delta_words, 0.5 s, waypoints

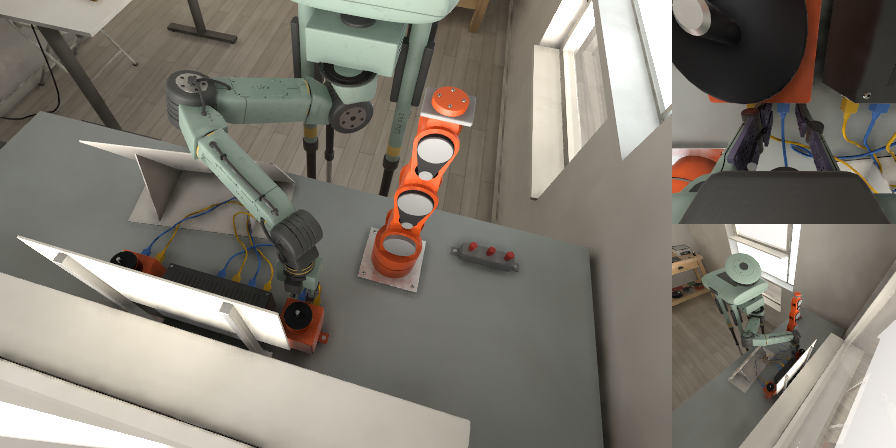R -57 803 294, -1 100 -7, -96 1 28, 30. Base. Camera 860, 2 86 51, 100 -3 0

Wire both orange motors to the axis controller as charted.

R left 10 up 70 away 32 tipnear 9 cw 5 tipleft 3 B500500500
